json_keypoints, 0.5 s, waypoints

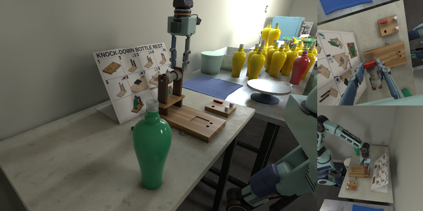R 462 -284 217, 0 0 -100, -91 43 0, 43. Base. Camera 346 504 420, 22 -87 -45, -97 -26 2
{"arm": {"points": [462.9, -284.3, 336.7, 490.8, -297.7, 216.6, 434.1, -271.0, 216.8]}, "base": [0.0, 0.0, 0.000]}

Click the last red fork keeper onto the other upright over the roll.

{"arm": {"points": [462.7, -284.4, 335.9, 497.6, -300.9, 215.8, 427.1, -267.9, 216.0]}, "base": [-0.1, 0.0, 0.000]}
